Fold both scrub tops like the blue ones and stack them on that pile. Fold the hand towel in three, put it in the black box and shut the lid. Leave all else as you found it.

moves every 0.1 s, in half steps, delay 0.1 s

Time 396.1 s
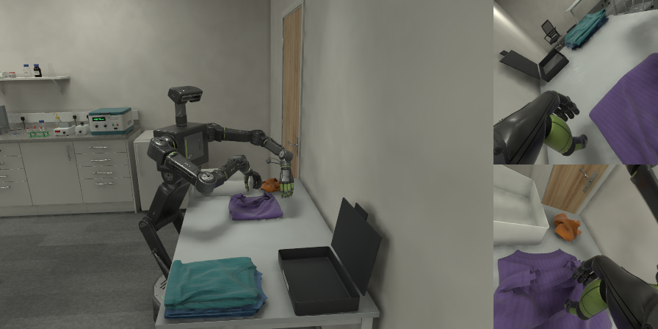C517 R504681723500600500571500571040t515519624i521574625m504574625r488575622l472577609e447640641 L549681697500600500508500600041t515481624i521425625m504426625r487425621l473423609e515618784

R487490476500524500500 L488494492501500499500l500494500
R485490469499532501500l500504500 L488492489503498500500l500497500
R485490469499536501500 L487492488l500499500
R486490471499534501500 L488494489
R485492472499534501500 L490494490501500499500
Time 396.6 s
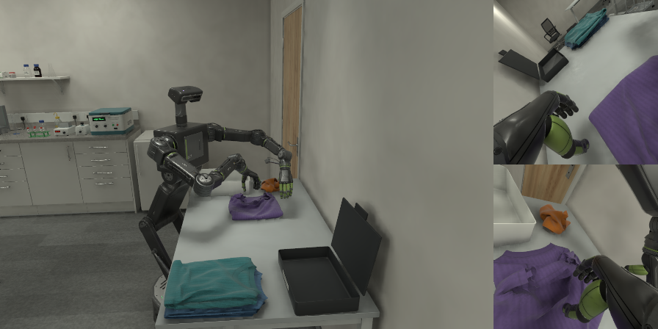C517 R501679717499600500586501552055t515512624i521582625m504582625r488582622l473585609e444642638 L547680696500600501507499600056t515489624i521418625m504418625r487417621l472416609e515617783

R485494472499534501500 L490494490501498499500
R485494469499536501500 L490496490
R485494469499536501500 L488498492503498500500
R485496472499534501500 L488498492
R485498472499534501500 L488498492
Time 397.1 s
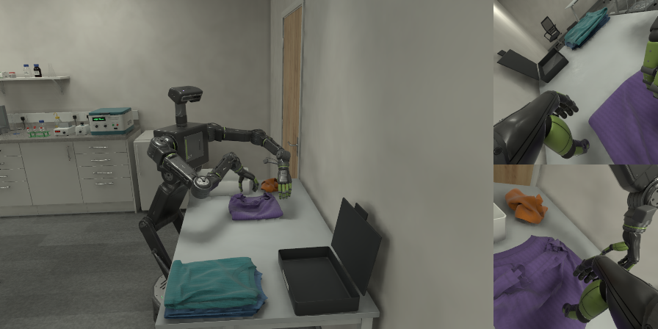C517 R498677709498600500598502521055t515512624i521582625m504582625r488582622l473585609e441645636 L545680693500600502506498600056t515489624i521418625m504418625r487417621l472415609e516617782

R487498473499534501500e497504500 L488498492501500499500
R488498475499534501500e499502501 L490498493503498500500
R488498475500534503500e499506504 L491498492503498500500
R487500476500534503500e497510506 L490500493503498500500
R487502476500534503500e496512507 L487502493503498500500
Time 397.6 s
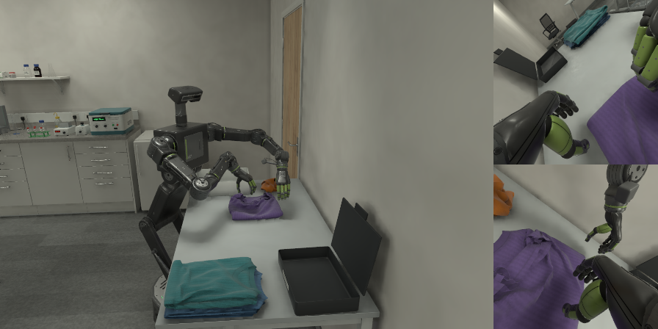C517 R495677702496600501599504489055t515512624i521582625m504582625r488582622l473585609e440647637 L543680691500600504505496600056t515489624i521418625m504418625r487417621l472415609e516616780

R487502476501534501500e496512507 L487502493503498500500
R487504476501534501500e497510506 L487504493504500498500
R487506476500534503500e503500503 L487504493504500498500
R485506478500534503500e507488498 L490504493503498500500
R487506476499536501500e510482495 L490506496503498500500
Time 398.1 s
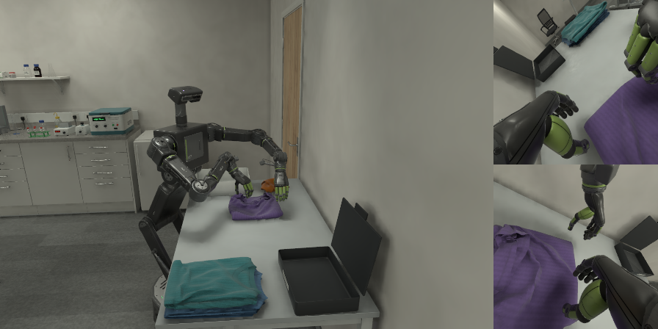C517 R492679696495600504591506458055t515512624i521582625m504582625r488582622l473585609e439649638 L540681690500600508504492600056t515489624i521418625m504418625r487417621l472415609e516616779

R488506478499536501500e510484495 L489508495503498500500
R490508479501534501500e507486496 L487508493503498500500
R488510478501534501500e506488497 L489508495
R489510476500534503500e507486496 L489508495503500500500
R490514479501534501500e508482494 L487512493503500500500
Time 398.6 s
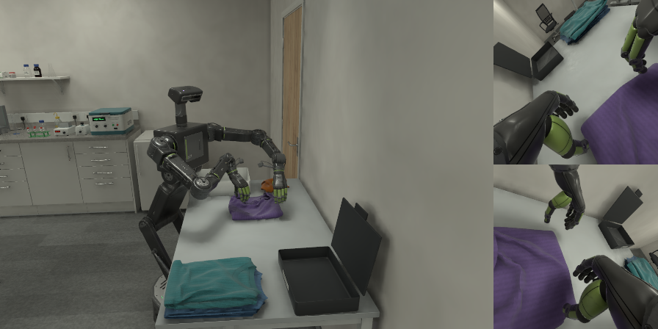C517 R490681691495600506574508433055t515512624i521582625m504582625r488582622l473585609e441645637 L538684689500600510502490600056t515489624i521418625m504418625r487417621l472415609e516616777

R490518479501534501500e508480491 L488514492
R488526478501534501500e505484494 L489520495
R488532481501534501500e500496497 L490524496
R488536481501536501500e497506500 L489528495
R487540482501534501500e493514502 L489532495
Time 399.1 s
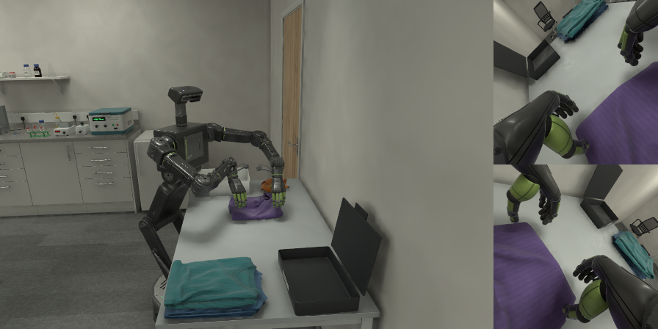C517 R487688685496600509546509412055t515512624i521582625m504582625r488582622l473585609e442642635 L535689687500599511502489599056t515489624i521418625m504418625r487417621l472415609e516618775

R490534485501526501500e493512502 L491526495
R494524489501520501500e497504500 L494518495
R496512496 L494510497
hold
hold
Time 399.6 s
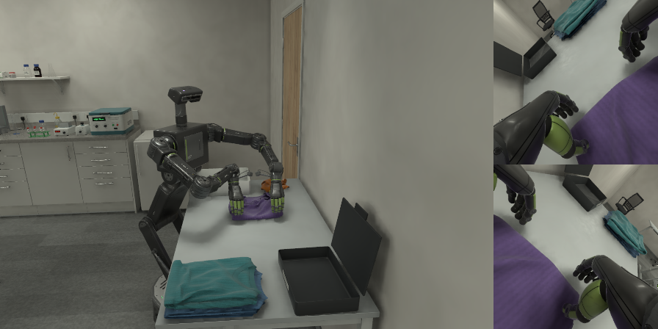C517 R485696681497599511525511404055t515512624i521582625m504582625r488582622l473585609e441644636 L534696686500599511502489599056t515489624i521418625m504418625r487417621l472415609e516621773

hold
R494514497501500499500e501494496 L497514497
R491530497e501490493 L497530494
R490536496e497500497 L497538494501500499500
R491534497e494508500 L497536494
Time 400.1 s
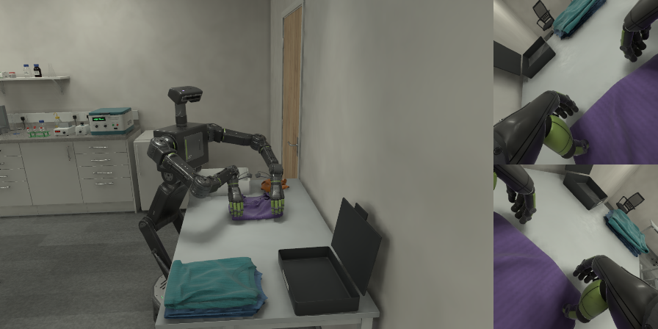C517 R485699682497599511525511404055t515512624i521582625m504582625r488582622l473585609e441643635 L534699686500599511502489599056t515489624i521418625m504418625r487417621l472415609e515623772

R494522497 L496522499
R496506499
hold
hold
L499498499
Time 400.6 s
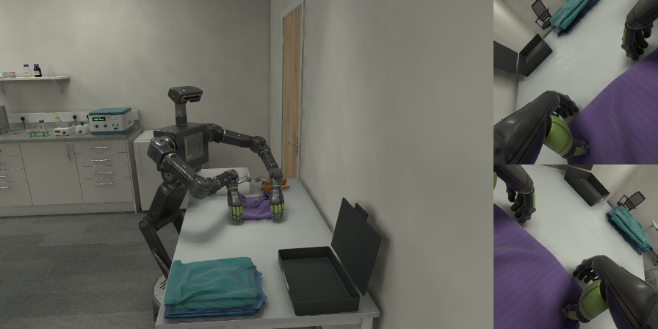C517 R484704681497599511525511404056t515512624i521582625m504582625r488582622l473585609e441645635 L534704685501599511502489599056t515489624i521418625m504418625r487417621l472415609e515626770

hold
R499500499 L497502500
R497504500 L497504500
R497506500 L497504500
R497504500 L497504500
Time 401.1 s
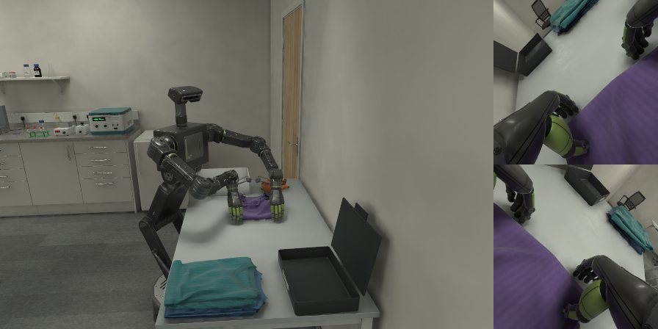C517 R484705681497599511525512404056t515512624i521582625m504582625r488582622l473585609e440645635 L534705685500599511502489599056t515489624i521418625m504418625r487417621l472415609e515626770

R497504500 L497504500
R497506500 L497504500
R499506501 L499504501
R499504501499502499500 L499506501
R497504500 L496506502
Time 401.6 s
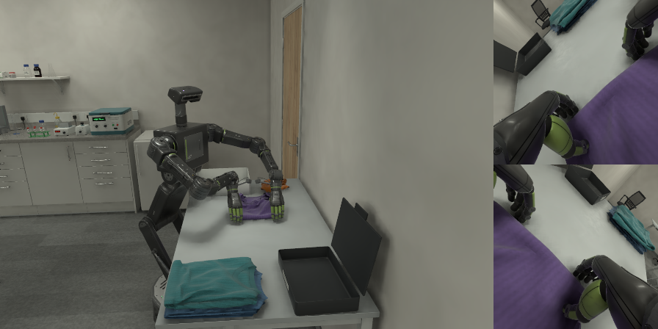C517 R484707681497599511525511404056t515512624i521582625m504582625r488582622l473585609e440646636 L534707685501599511502489599056t515489624i521418625m504418625r487417621l472415609e514627770

R497504500t500499500 L496504502t500499500
Li501499500
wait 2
Rt500505500i500495500m500495500r500495500l500495500 Lt500494500i500505500m500505500r500505500l500504500
hold
Rt500505500m500495500r500495499l500495500 Lr500505500l500504500
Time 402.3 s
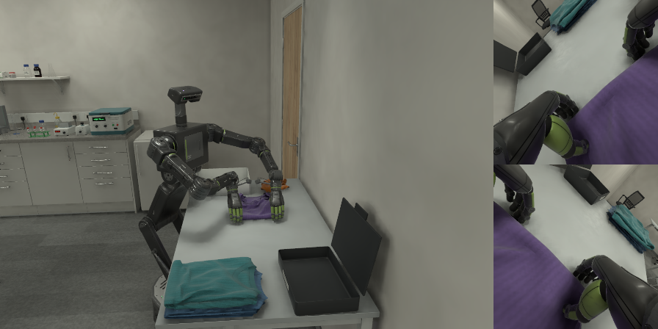C517 R484707681498599511525511404053t515512624i521580625m504580625r488580622l473582609e440646636 L534707685501599511502489599053t515488624i521420625m504420625r487419621l472417610e514627770

Rt500505500i500495500m500495500r500494499l500495500 Lt500495500i500505500m500505500r500505500l500504500
Ri500495500m500495500r500495500l500495500 Lt500495500m500505500r500505500l500504500
Rt500505500i500495500m500495500r500495500l500495500 Li500504500r500505500l500504500
R497504497500500500500t501500500i500495500m500495500r500496500l500495500 Lt500495500i500504500m500505500r500505500l500504500
Ri500495500m500495500r500495500l500495500 L497504500i500504500m500505500r500505500l500504500
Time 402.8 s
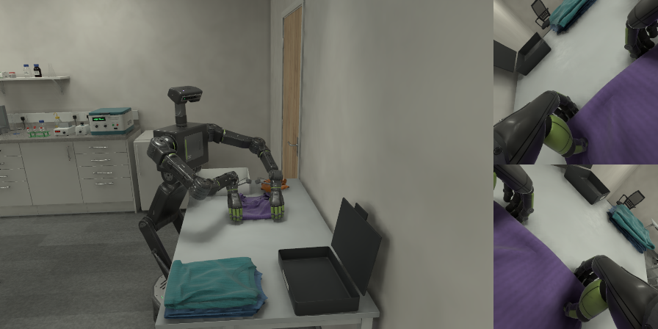C517 R484707682498599511525511404043t514514624i521573625m504572625r488572622l472575609e440646636 L534707685501599511502489599044t514486624i521426625m504427625r487427621l472423609e514628770

Ri500495500m500495500r500495500l500495500 Lt501495500i500504500r500504500l500504500
R497504500i500495500m500495500r500495500l500495500 L497506500t501499500i500504500m500505500r500504500l500504500
Rt500501500i500495500m500495500r500495500l500495500 Li500504500m500505500r500504500l500505500
Ri500495500m500495500r500495500l500495500 Li500504500m500505500r500504500l500505500
Ri500495500m500495500r500495500l500495500 Lt500498500i500504500m500505500r500504500l500505500
